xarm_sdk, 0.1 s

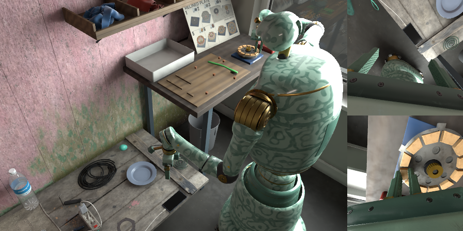R 424 -598 873, 0 0 -100, 93 36 -1, 15. L 422 292 630, 0 0 -100, 47 -88 0, 110. Base. Camera -139 991 1746, 46 -60 -66, -80 -61 0
right.set_servo_cartesian([423.8, -597.5, 873.5, -179.7, 0.1, 111.0])
right.set_gripper_position(112)
left.set_servo_cartesian([421.5, 292.2, 630.1, -179.9, 0.1, 28.0])
left.set_gripper_position(850)
base.move(0.0, 0.0, 0.0)

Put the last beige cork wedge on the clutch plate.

right.set_servo_cartesian([423.4, -598.3, 871.9, -179.5, 0.0, 111.0])
right.set_gripper_position(228)
left.set_servo_cartesian([421.7, 291.9, 630.2, -179.9, 0.1, 28.0])
